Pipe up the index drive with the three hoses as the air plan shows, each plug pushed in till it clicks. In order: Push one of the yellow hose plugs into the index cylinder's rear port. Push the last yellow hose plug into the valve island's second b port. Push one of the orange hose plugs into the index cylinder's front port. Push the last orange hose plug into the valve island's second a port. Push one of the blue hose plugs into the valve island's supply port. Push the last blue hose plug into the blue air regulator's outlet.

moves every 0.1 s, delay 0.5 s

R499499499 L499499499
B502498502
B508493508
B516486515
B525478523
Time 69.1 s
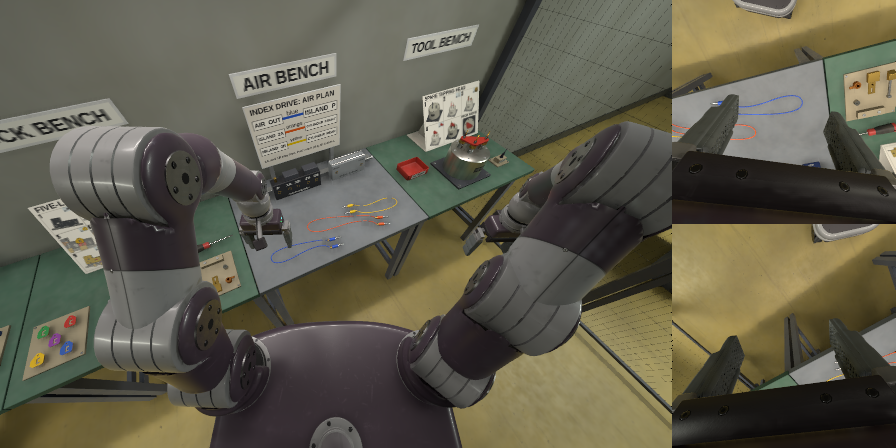C554 R601647334500600500400500498094e569542294 L452650342500600500400500498094e451541295

B532472530
B539467537
R502501502 B545462541
B549459545
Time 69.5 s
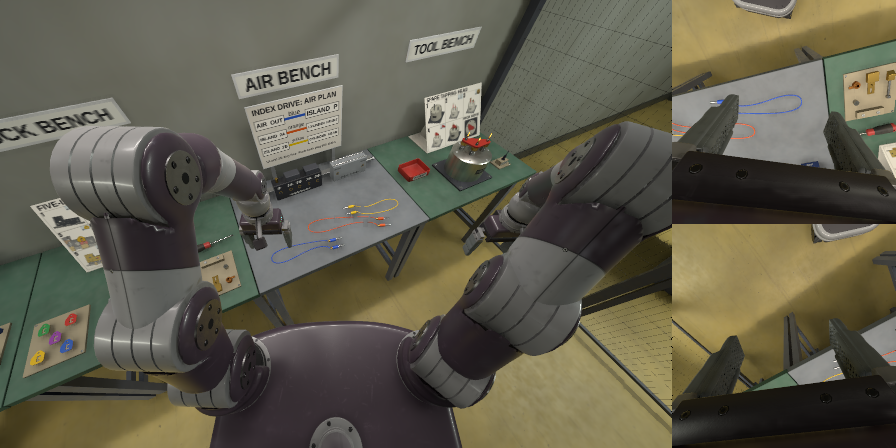C554 R602646334500600500400500498094e569542295 L453649343500600500400500498094e451541296

B552457548
B553456549
L499500500 B552456549
B550458547
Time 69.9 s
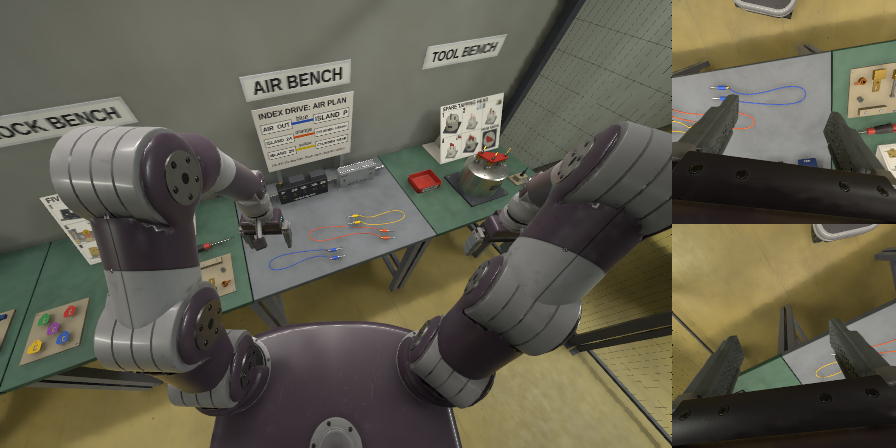C554 R601647334500600500400500498094e569542295 L452649342500600500400500498094e451541296

B548460545
B544463541
B538467536
B530474528
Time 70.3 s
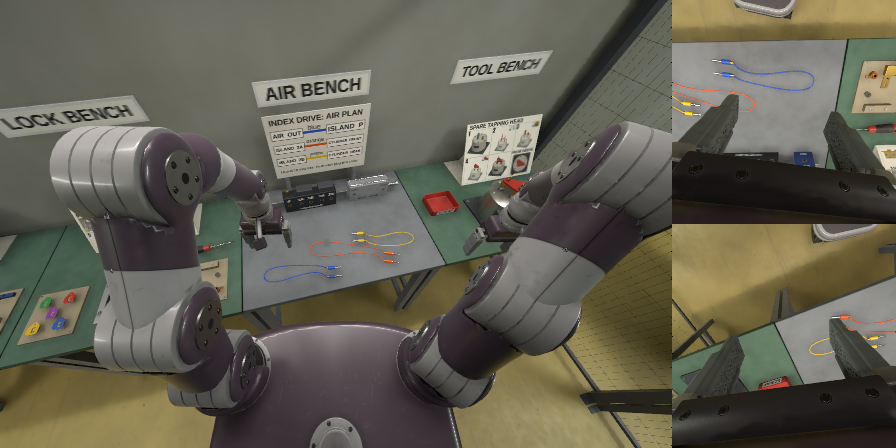C554 R601647334500600500400500498094e567542291 L452650342500600500400500498094e449541294

B523480522
B515487514
B507494506
hold
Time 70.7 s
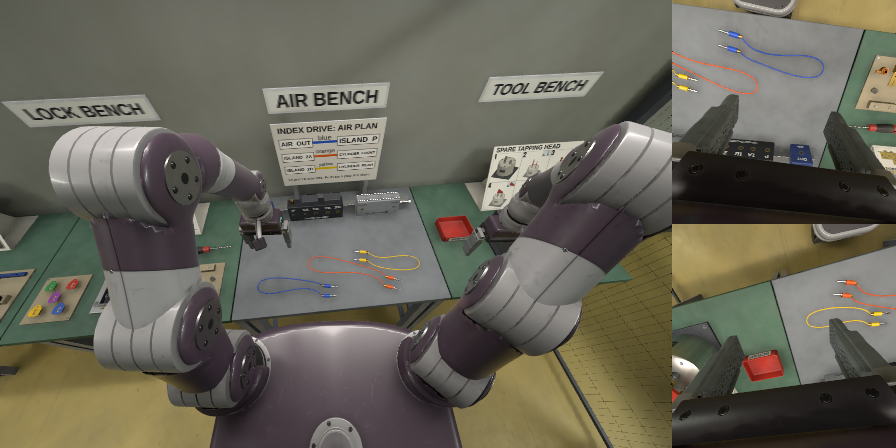C554 R601647333500600499400500498094e568542293 L452650342500600500400500498094e450541294

hold
hold
hold
hold
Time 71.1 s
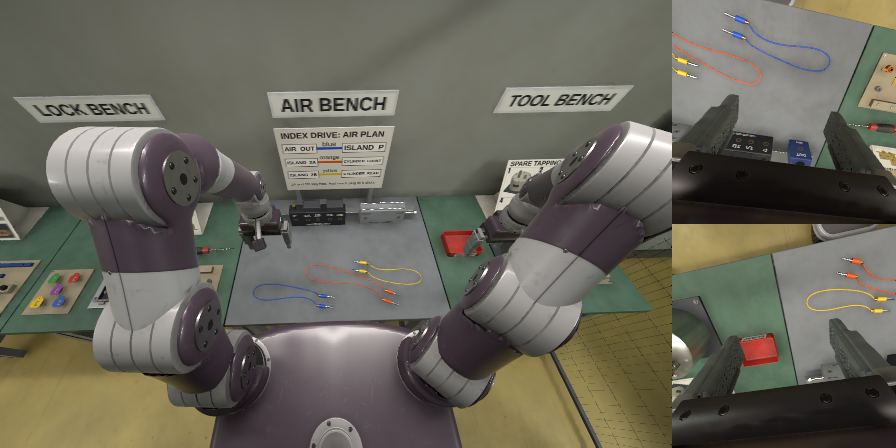C554 R601647333500600500400500498094e567542292 L452650341500600500400500498094e449541293

hold
hold
hold
R499500498 L499501498
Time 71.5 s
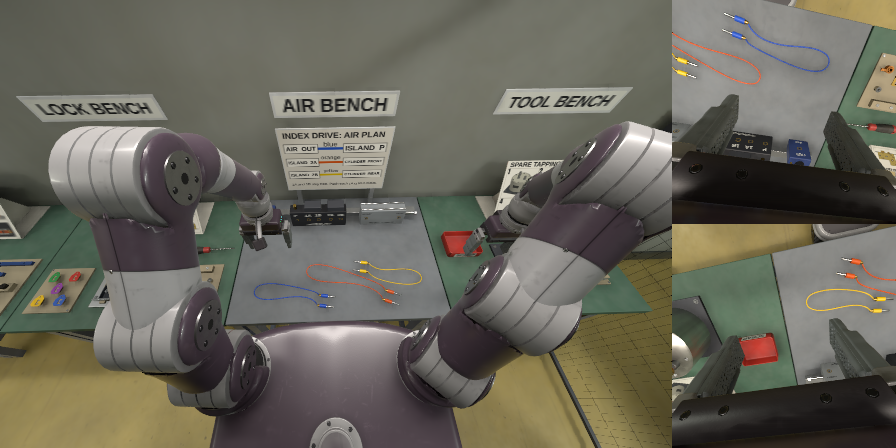C554 R601646334500600500400500498094e569542295 L453649342500600500400500498094e451541296

R499505499e500506500 L499505499e500506501
R500512500e500513500 L500512500e500513500
R500518500e500519500 L500518499e500519499
R499523499e501522501 L499523499e500522502
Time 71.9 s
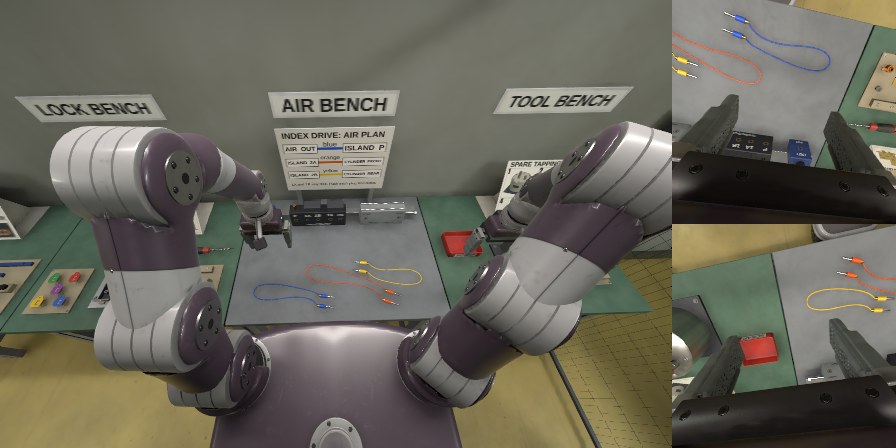C554 R601647334500600500400500498094e569542294 L452650342500600500400500498094e451541295

R499525498e501523502 L499525499e500523503
R499524498e501523501 L499524499e500523502
R499521499e500522500 L499521499e500522500
R499519499e499521499 L499520498e500521499
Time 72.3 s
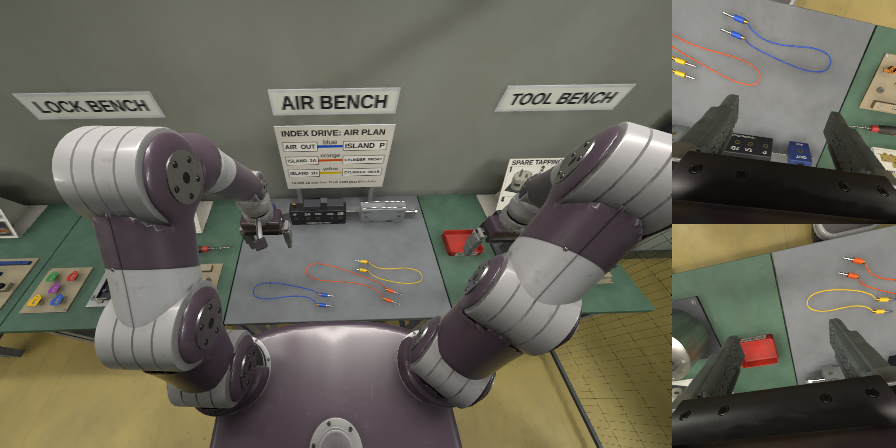C554 R601647334500600500400500498094e569542295 L453650342500600500400500498094e451541296

R500520499e500521500 L499521498e500522500
R500520499e500521500 L500521499e500522500
R499520499e500522500 L500521499e500522500
R499519499e499521499 L499520499e500521499
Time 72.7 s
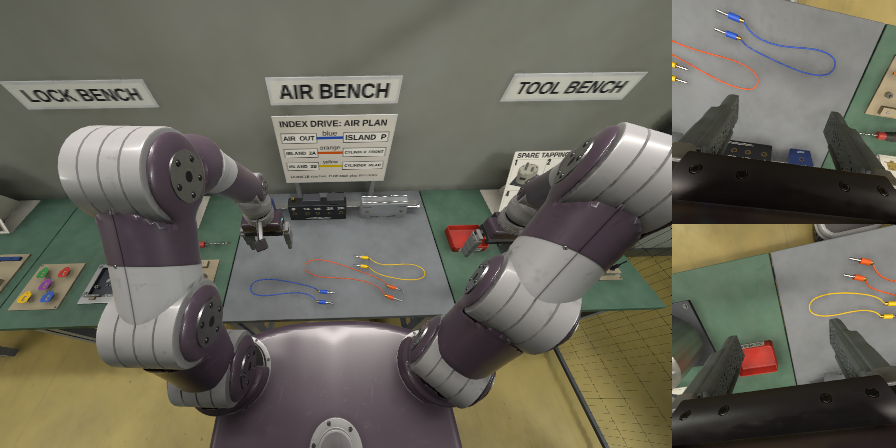C554 R601649334500600500400500498094e569542295 L452651342500600500400500498094e451540297

R499520499e500521500 L499520499e500521500
R499520499e500521500 L499520499e500521500
R499517498e499520498 L500517499e500520497
R500510498e498515497 L499511499e500515495
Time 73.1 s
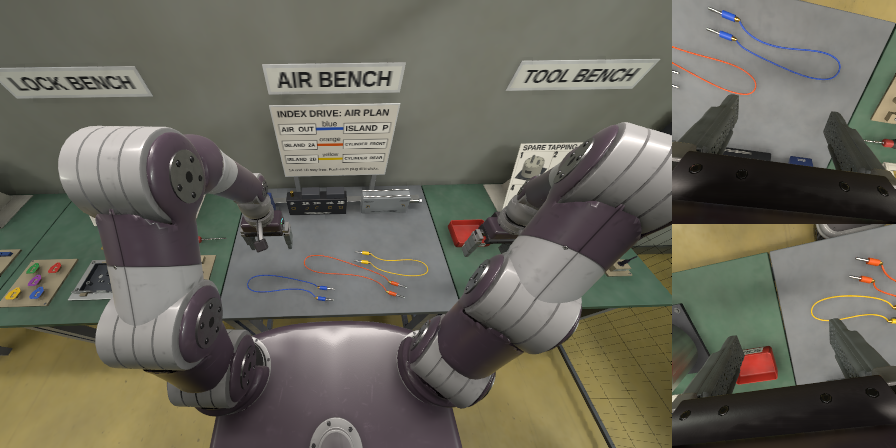C554 R601648334500600500400500498094e569543295 L453651342500600500400500498094e451541297

Re498507498 L499503499
hold
hold
hold
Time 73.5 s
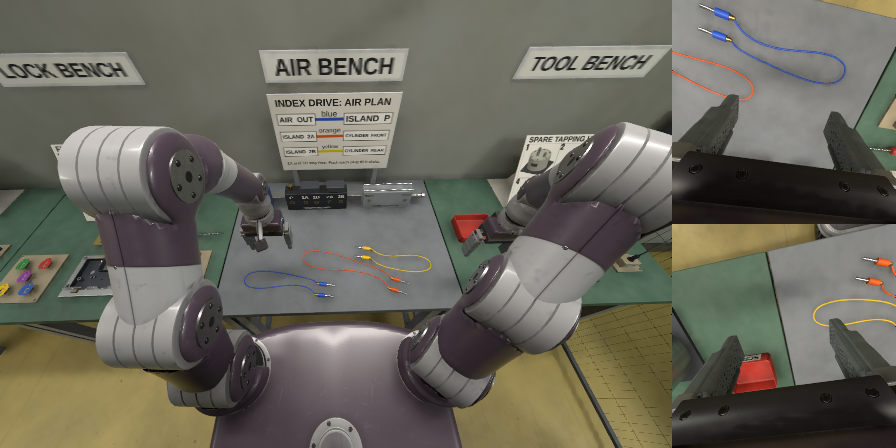C554 R601648334500600500400500498094e569542295 L452651342500600500400500498094e451541296

hold
R494503501501497500497
R487506504501493500488
R474513510502486500500
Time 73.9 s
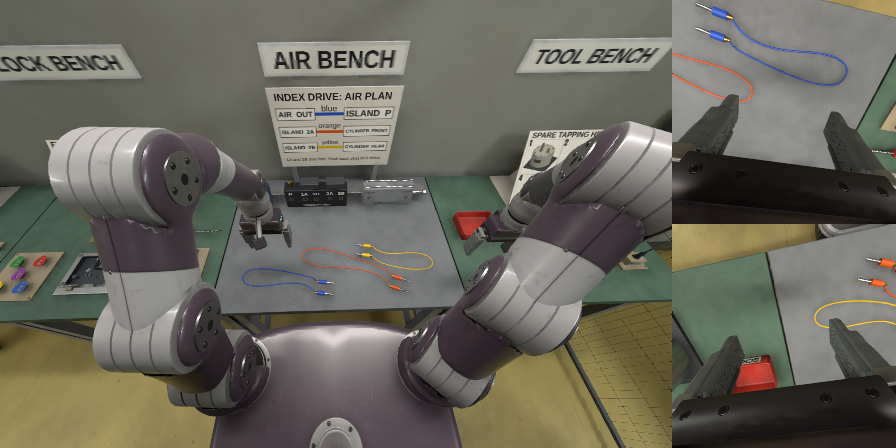C554 R601646334500600500400500498094e569542295 L452649342500600500400500498094e451541295

R462520516504478501489
R453525519505473501500
R449527520505471502490
R449527521505471503500
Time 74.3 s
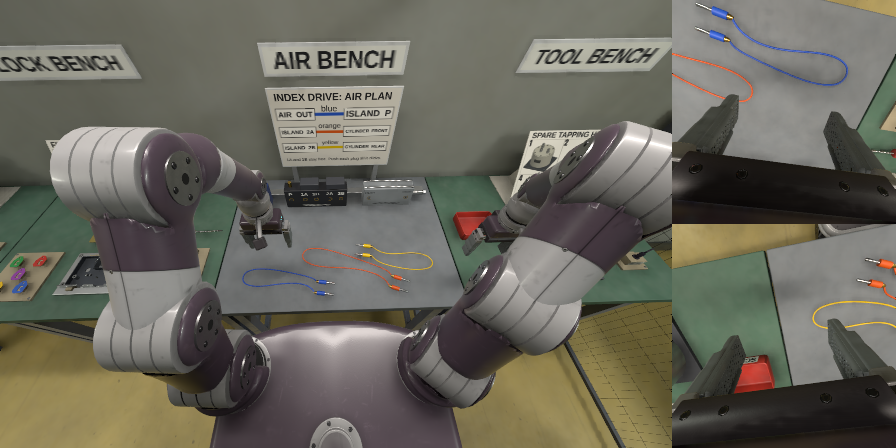C554 R599648335500600501400500493082e568542295 L452649342500600500400500498094e451541295

R450527521505471504489
R449528521505470504500
R448528520505470504489
R447528520504470505500
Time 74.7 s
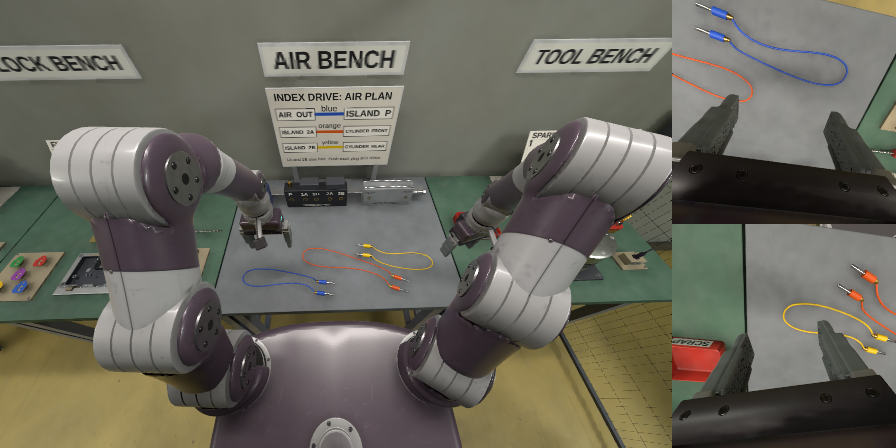C554 R584657342498600505407500463061e565544300 L452649342500600500400500498094e451541295

R447528520504471505494
R449526519503473505500
R452524517503476504500
R457521515502481503500
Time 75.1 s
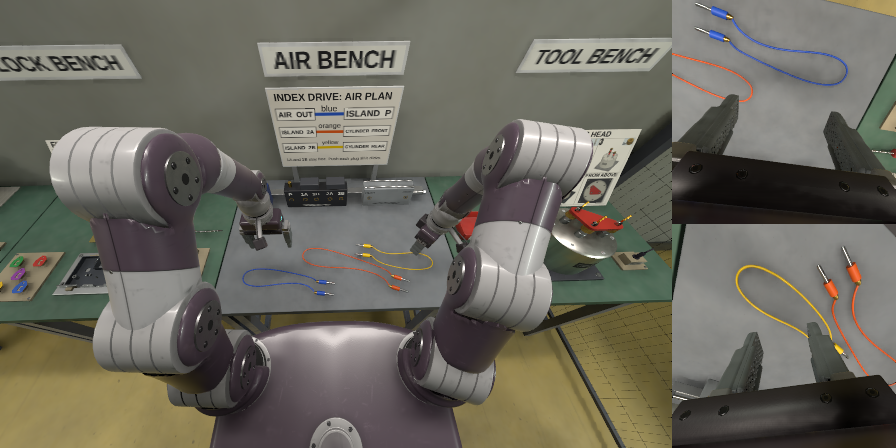C554 R563669351491599508431500427039e559550311 L452649342500600500400500498094e451541295

R464518513501486502500
R475513510501491501500
R486507506501495501503
R495502503
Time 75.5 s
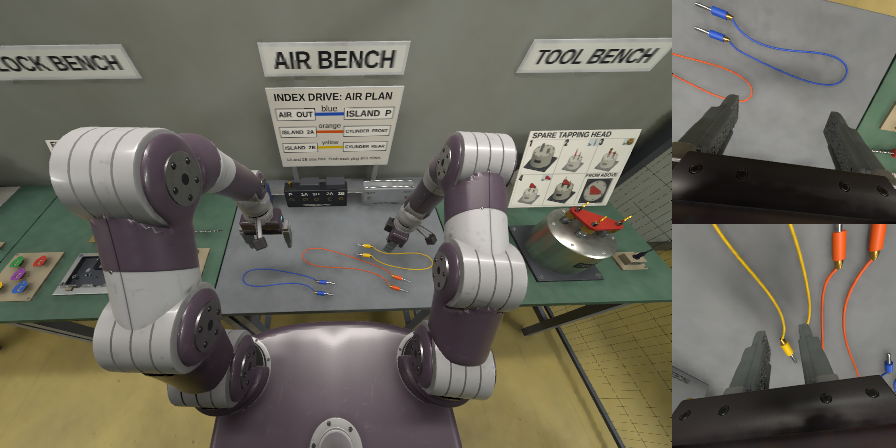C554 R541681359483598505466499406033e550561323 L452649342500600500400500498094e451541295

R498500500501499501496
hold
hold
hold
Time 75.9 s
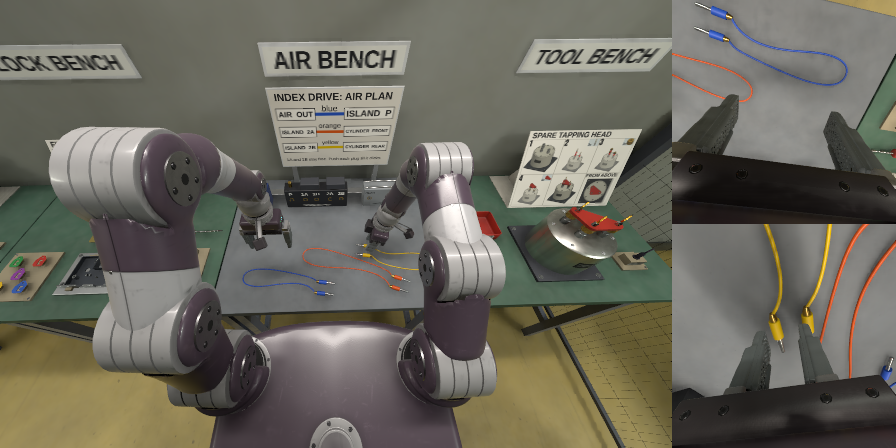C554 R528689364480598503484500401036e541571330 L453650342500600500400500498094e451541295

hold
hold
hold
R501498499
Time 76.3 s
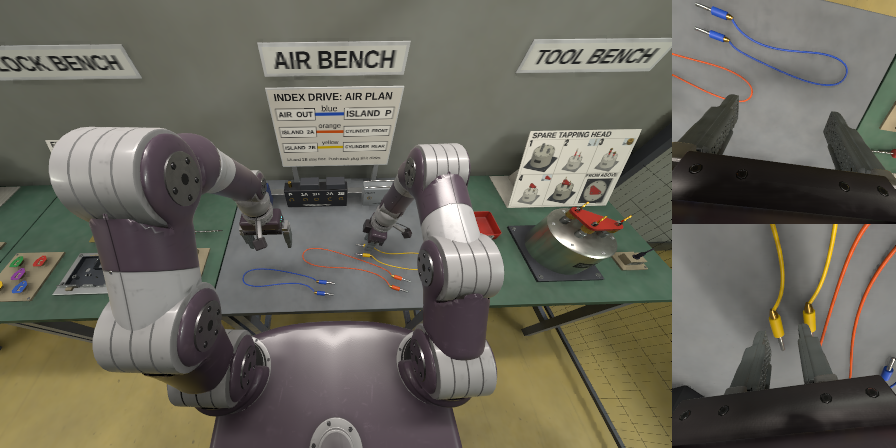C554 R527689365479598503485500401032e541571330 L453650342500600500400500498094e451541295

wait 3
R501501502500500500503
R503504504
R504508504500500500495
R503512502
R501513500
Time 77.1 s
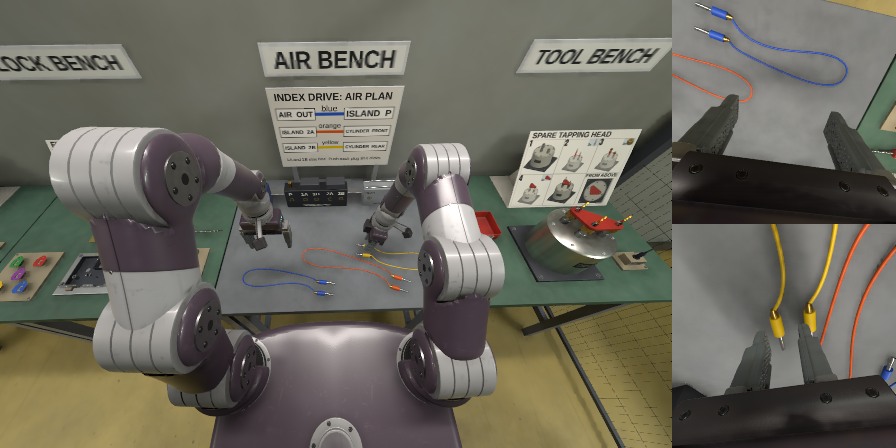C554 R528688365479598503485500401032e541571330 L453650342500600500400500498094e451541295

R500511499
R500506500
R500502499
hold
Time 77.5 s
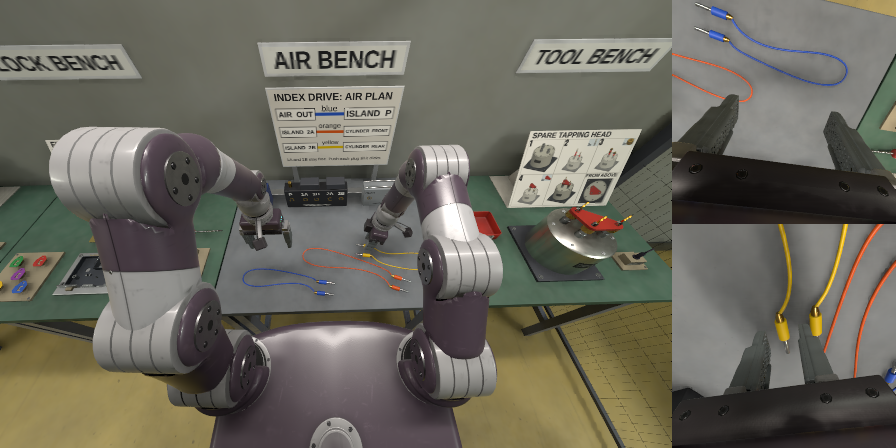C554 R529690366479598503485500401030e542573331 L453650342500600500400500498094e451541295

hold
hold
R500500499500500500470
hold
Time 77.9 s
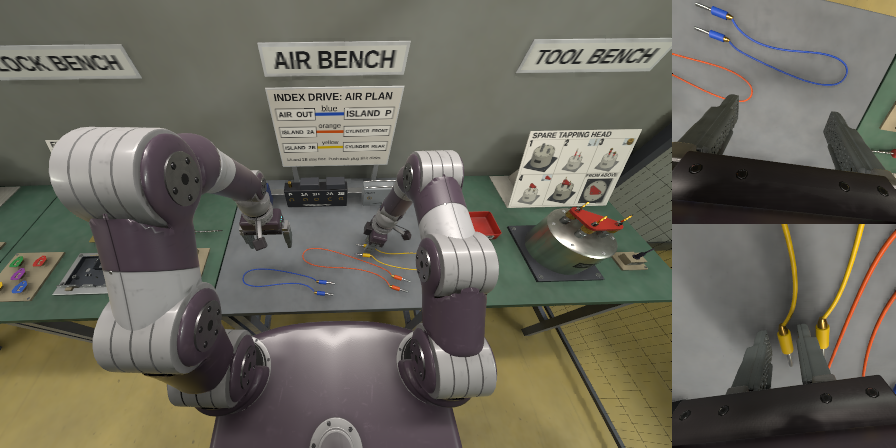C554 R529695367479598503485500401030e542577333 L453650342500600500400500498094e451541295

hold
hold
hold
hold
R501495500500501500500
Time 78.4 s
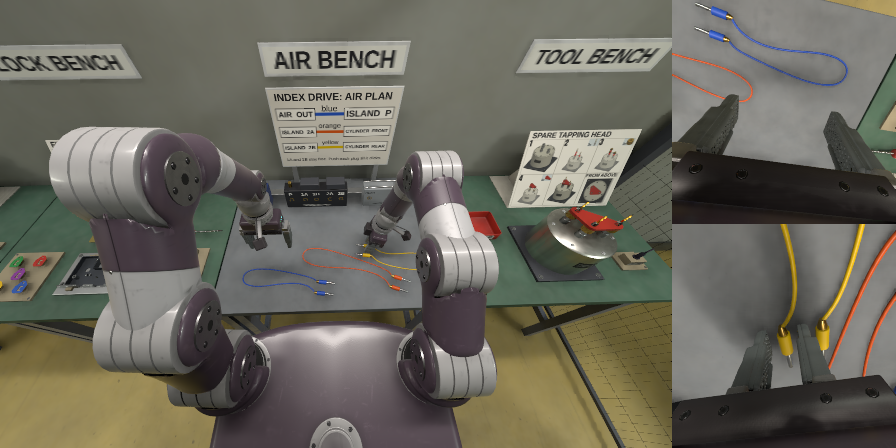C554 R529696367479598503485500401016e542577333 L453650342500600500400500498094e451541295

R501490502500503500500
R501483505500508500500
R501477509500513500500
R502479514500520500500
R503485518500527500500
R504489521500532500500
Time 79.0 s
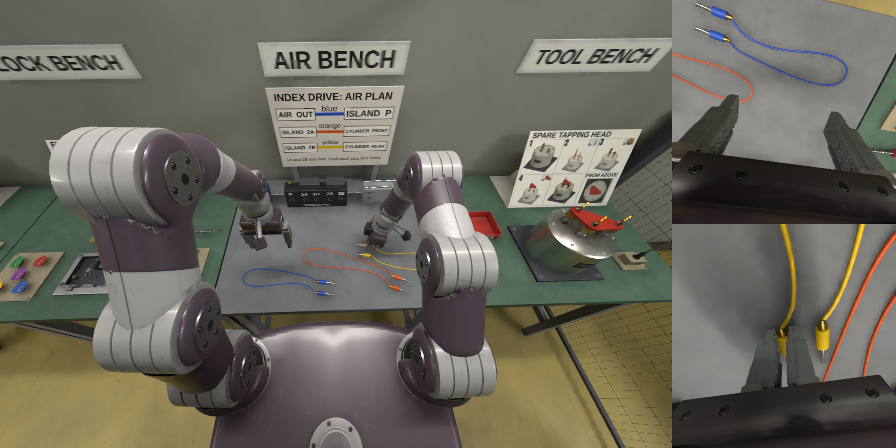C554 R529695367479598503484500401013e542577333 L453650342500600500400500498094e451541295

R504492523500535500500
R504493523500535500500
R504493522500535499500
R505493522501535499500
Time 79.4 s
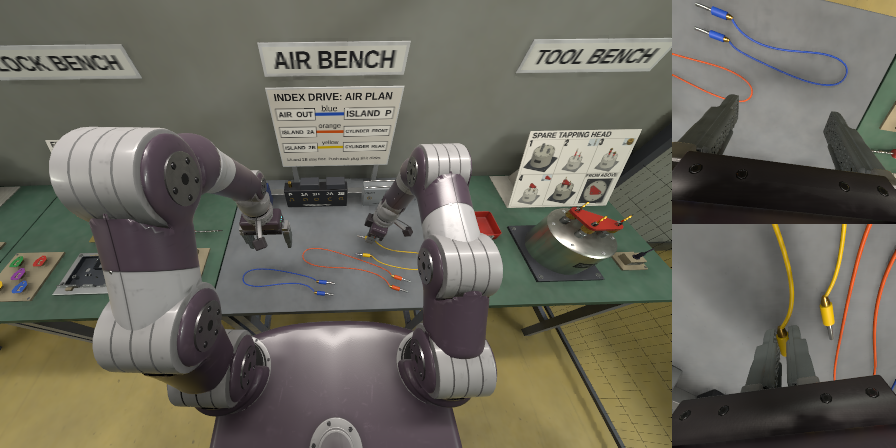C554 R530687371480598507466500406013e542571331 L453649342500600500400500498094e451541295

R504494523501535500500
R504497523500531500500
R503500525500527500500
R502503527501519500500
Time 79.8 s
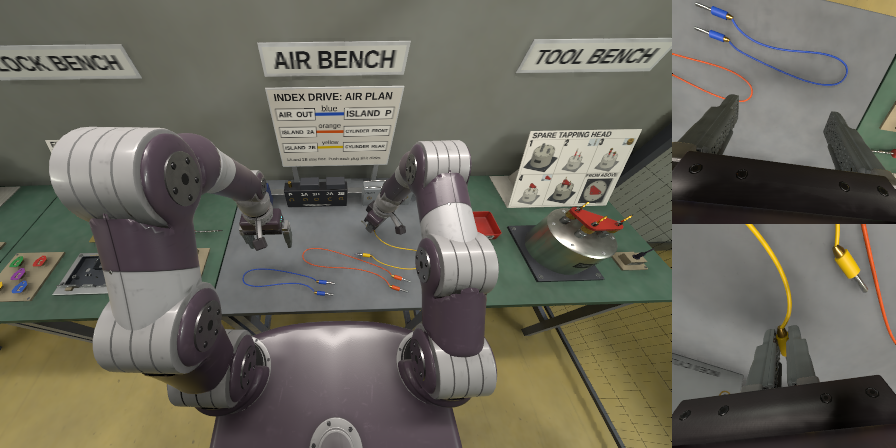C554 R531684380486598515425499433013e541570331 L453650342500600500400500498094e451541295

R500506526501512500500
R500506519501506500500
R500504510501503500500
R500501504
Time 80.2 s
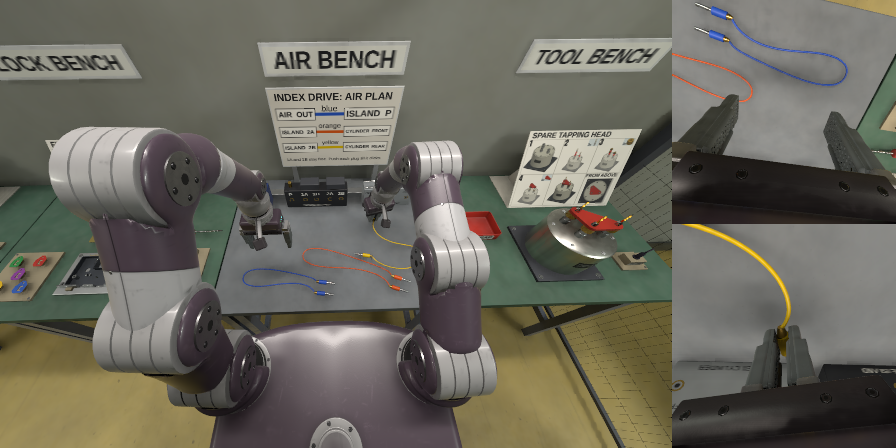C554 R534682392496598519402500481013e539574335 L453649342500600500400500498094e451541295

hold
hold
hold
R499499503
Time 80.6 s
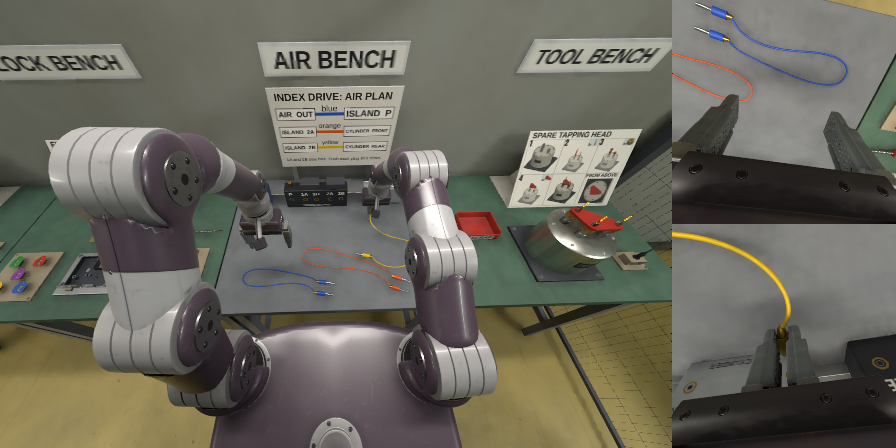C554 R534684401500598520400500497013e538582338 L453650342500600500400500498094e451541295

R498499507
R498499510
R499500511
R500499513
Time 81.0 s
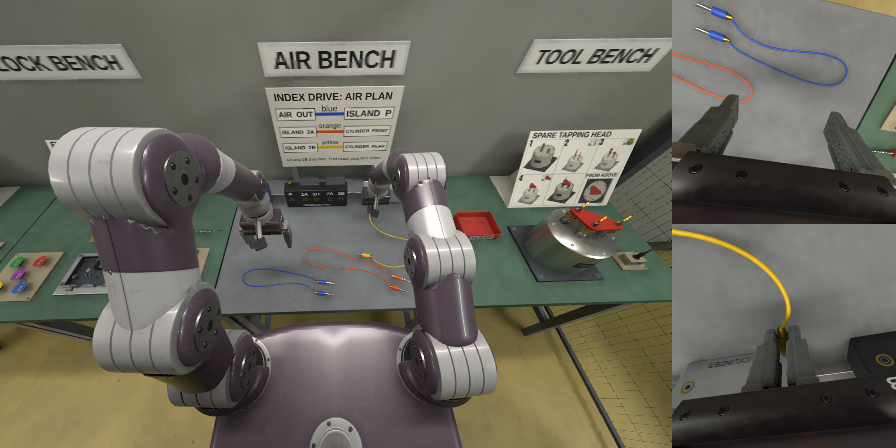C554 R534685402500598521400500498013e538582338 L453650342500600500400500498094e451541295

R500499515
R499499517
R499499518
R499500518502500500500
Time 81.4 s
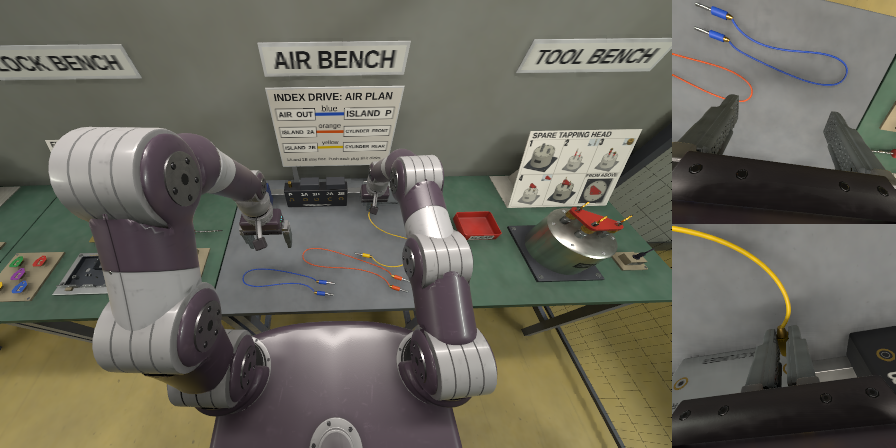C554 R533685405500598520400500498013e538584339 L453650342500600500400500498094e451541295

R499500518
hold
hold
hold
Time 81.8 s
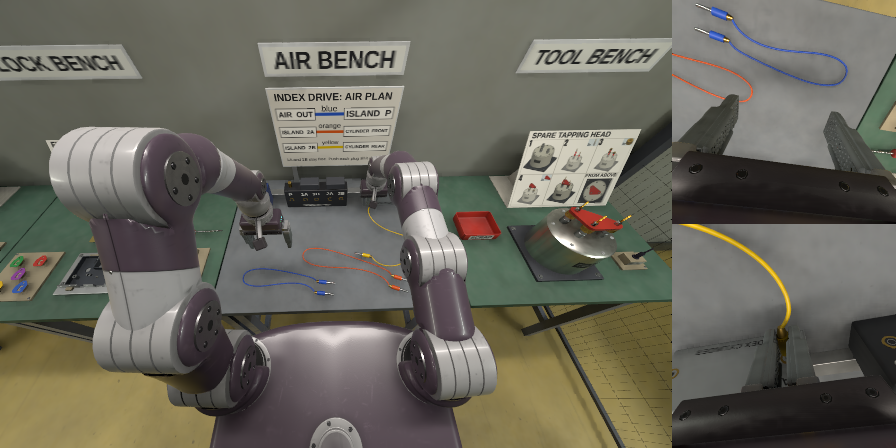C554 R533685412500598519400500498013e538592343 L453649343500600500400500498094e451541296

R500500504
R500500497
R500499496
R500499496
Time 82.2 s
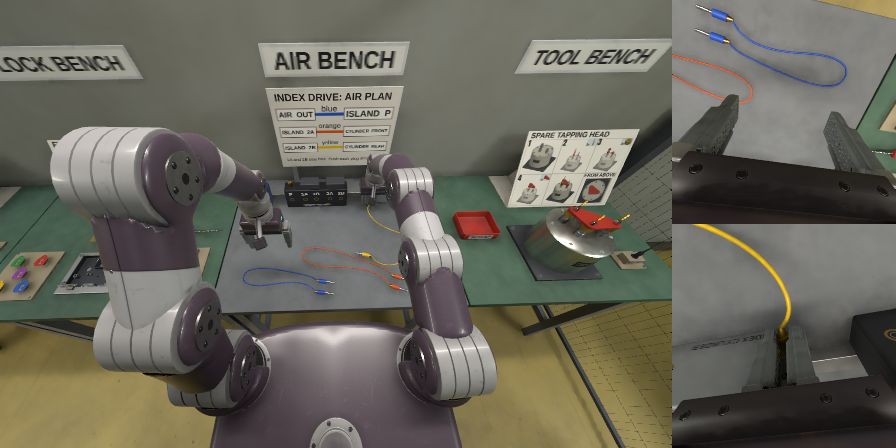C554 R533685414500598518400500498013e538595344 L452649343500600500400500498094e451541297

hold
hold
hold
hold
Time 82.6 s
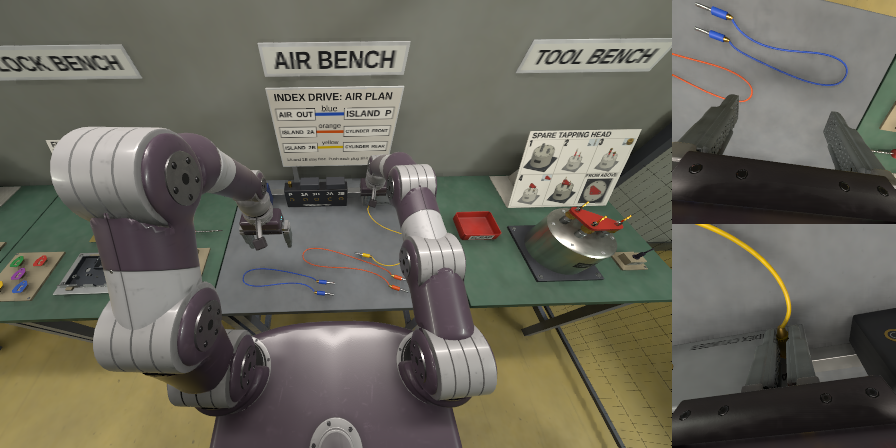C554 R533685412500598521400500498013e538591341 L452650342500600500400500498094e451541295

R500498498500500500500
hold
hold
hold
R500499498500500500519
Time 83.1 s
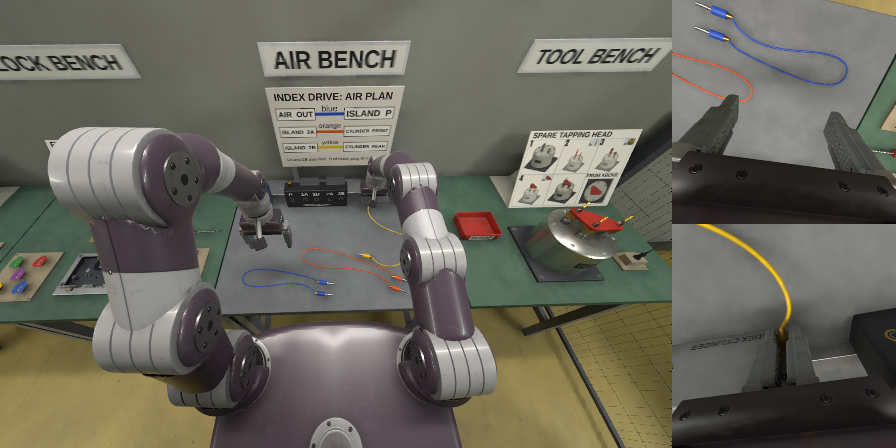C554 R533685412500598521400500498013e538591341 L453650342500600500400500498094e451541294

hold
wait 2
R500499499
R500496497
R500492493
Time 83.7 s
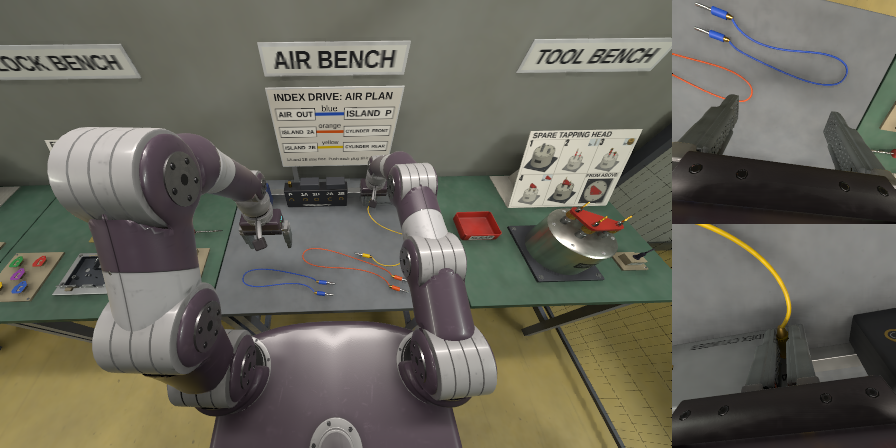C554 R533685412500598521400500498024e538591341 L453650342500600500400500498094e451541294

R500486486500497500500
R499481479500492500500
R498485470500483500500
R496492461501474500500
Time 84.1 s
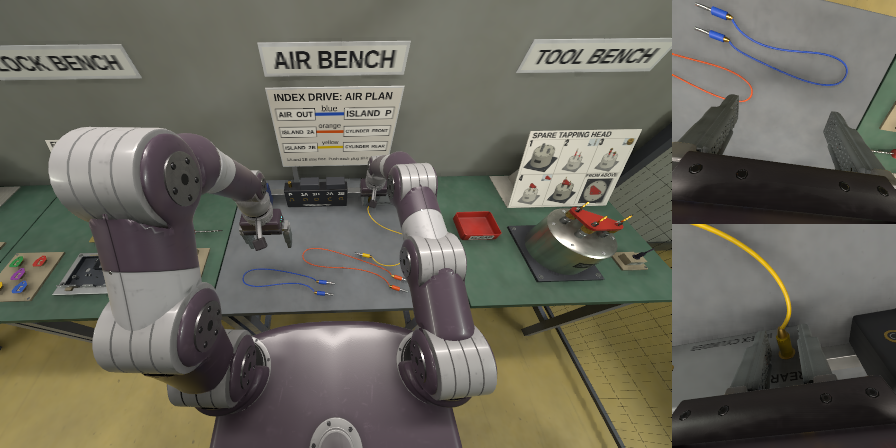C554 R533685412500598521400500498032e538591341 L453650342500600500400500498094e451541295

R495498456501468501500
R494501452501465501500
R495503451501463501500
R495503451500463501500
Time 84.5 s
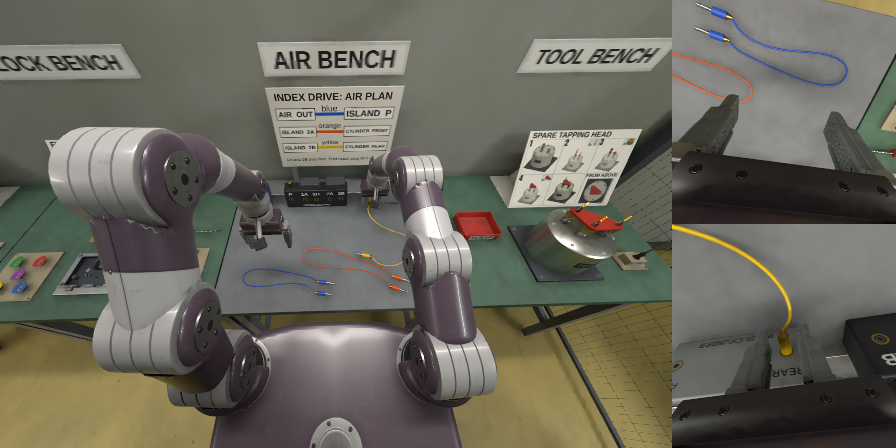C554 R533679406498598522401500490032e539579337 L453650342500600500400500498094e451541295

R495504451500464501500
R495506451500466501500
R495510453500471501500
R496512457499476501500
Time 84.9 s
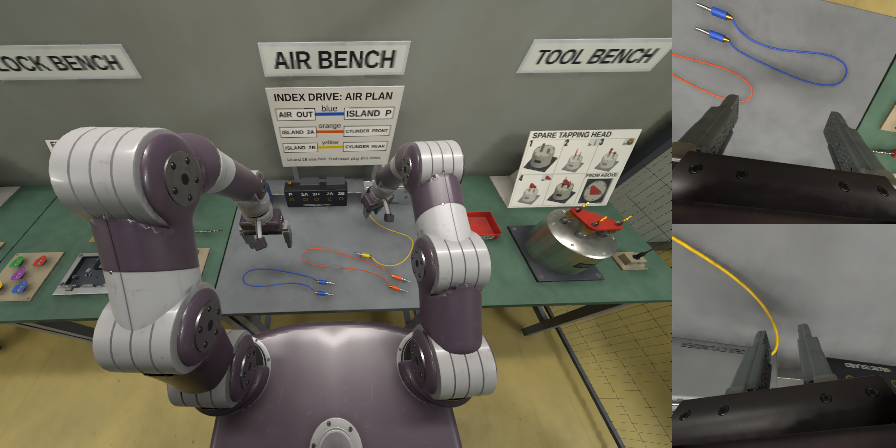C554 R531679390489597521413500451032e540570332 L453650342500600500400500498094e451541295

R497510468499483501500
R499506481500490500500
R500503491500495500500
R500501496
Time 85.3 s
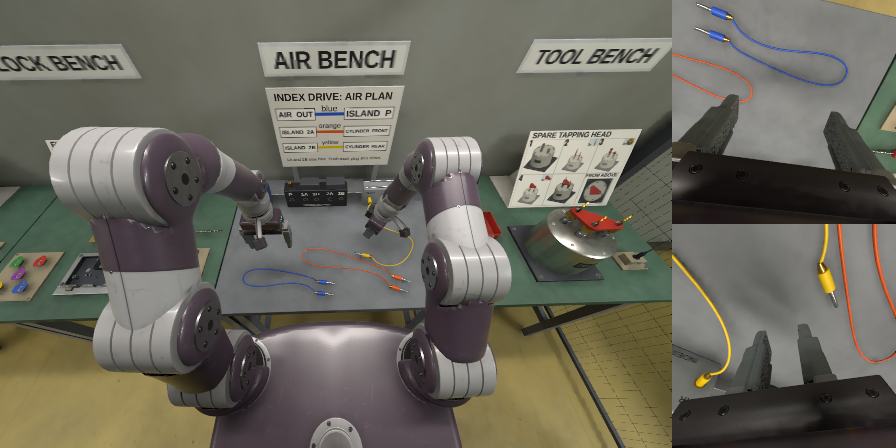C554 R528681370479597514448501415032e542565326 L453650342500600500400500498094e451541295

hold
hold
R499509500499500500493
R499519500
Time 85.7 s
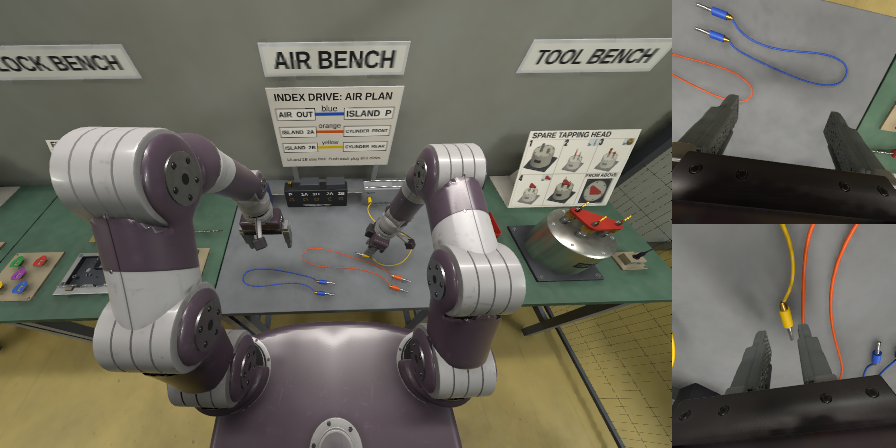C554 R527685357475597508472501404032e542566323 L453650342500600500400500498094e451541295

R500521500
R500518500
R500510499
R500503499
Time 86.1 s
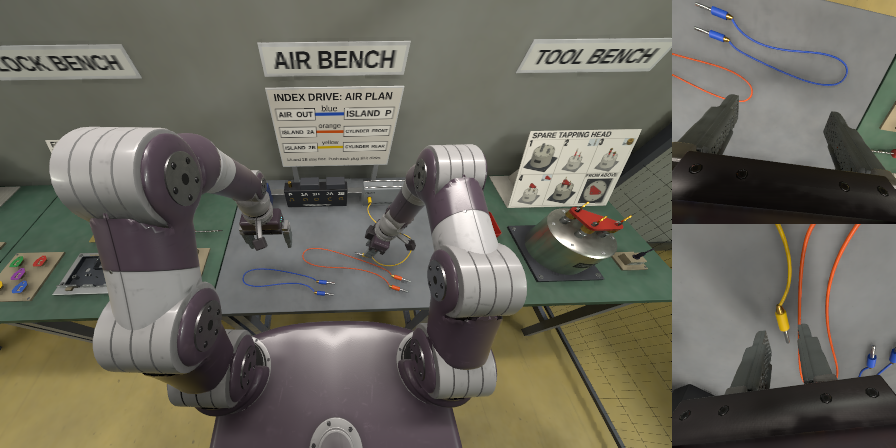C554 R527686356475597507473500404032e543566323 L453650342500600500400500498094e451541295

R500500499
hold
hold
R500499500500499500476
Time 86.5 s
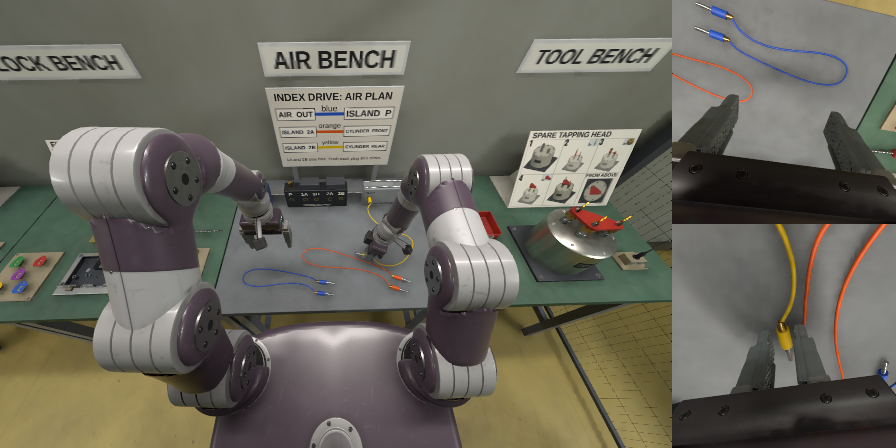C554 R527694356475597506474499404025e542573326 L453650342500600500400500498094e451541295

hold
hold
hold
hold
hold
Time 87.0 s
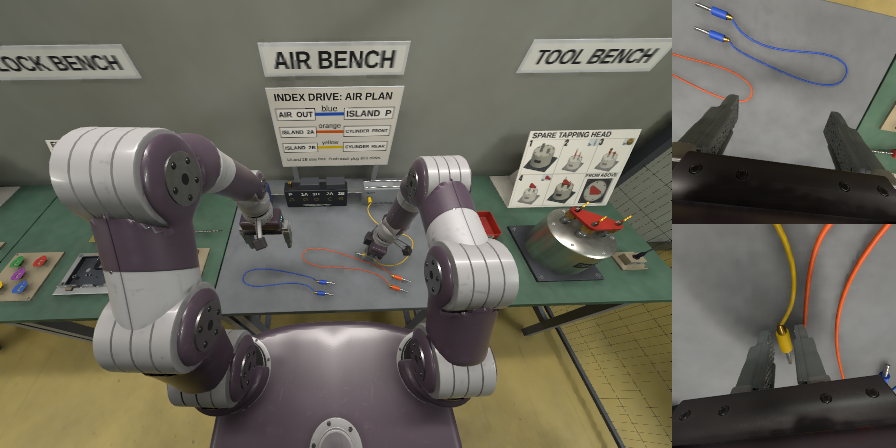C554 R527695356475597506474499404025e542574327 L453650342500600500400500498094e451541295

R499495500501502500500
R498489501501504500500
R495481506500509500500
R492476514500515500500
R485479524500524500500
R480486531500531500500
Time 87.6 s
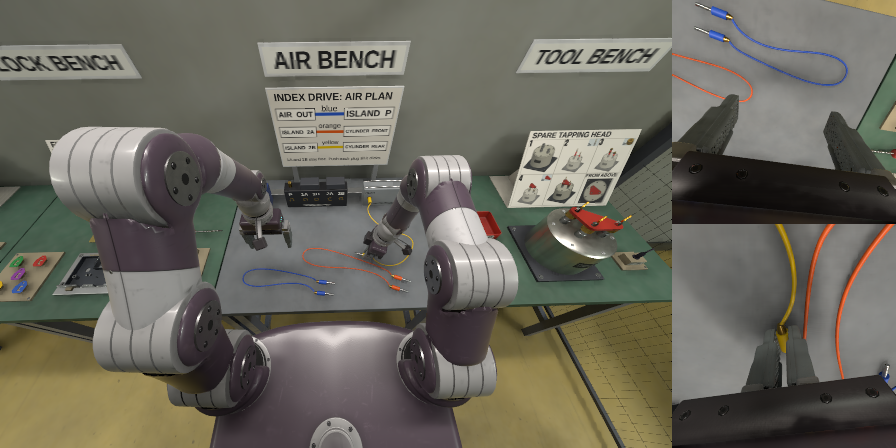C554 R527695357475597506474499403012e542575327 L453650342500600500400500498094e451541295

R477490534501533500500
R477492534501533500500
R478492533501532500500
R480493532501532501500
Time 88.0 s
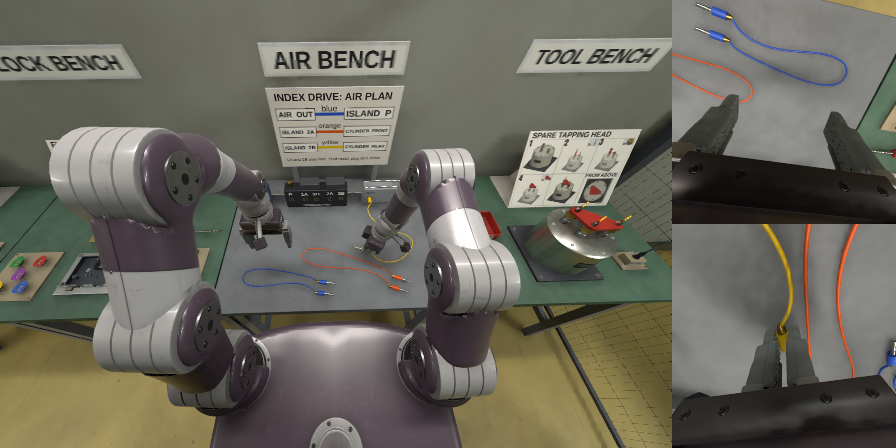C554 R524687361477597511457500410012e539568326 L452649342500600500400500498094e451541295

R481494531501531501500
R482495533501531500500
R484498535501529500500
R490503535501522500500
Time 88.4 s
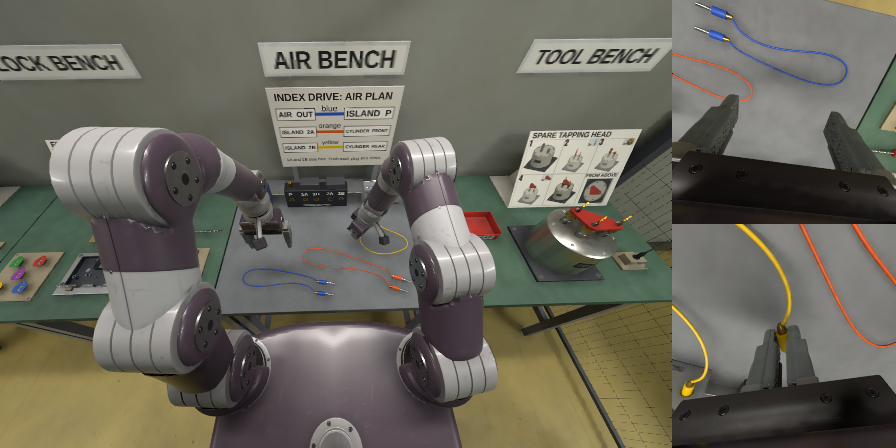C554 R516683374484597519424500435012e532567328 L453650342500600500400500498094e451541295

R496507530501513500500
R499507520501507501500
R501504511501504501500
R501501504
